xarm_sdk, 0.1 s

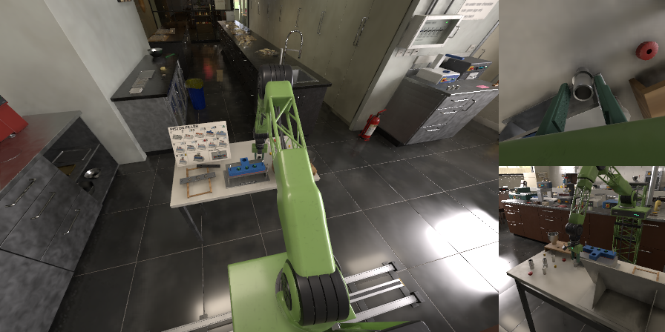R 913 -73 49, 0 0 -100, -22 -97 0, 42. Base. Camera 19 179 938, 68 -13 -72, -19 -98 0
arm.set_servo_cartesian([912.8, -72.8, 49.4, 179.7, 0.1, -13.0])
arm.set_gripper_position(346)
base.move(0.0, 0.0, 0.0)

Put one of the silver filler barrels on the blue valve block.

arm.set_servo_cartesian([912.1, -73.5, 46.6, 179.7, 0.0, -13.0])
base.move(0.0, 0.1, 0.0)
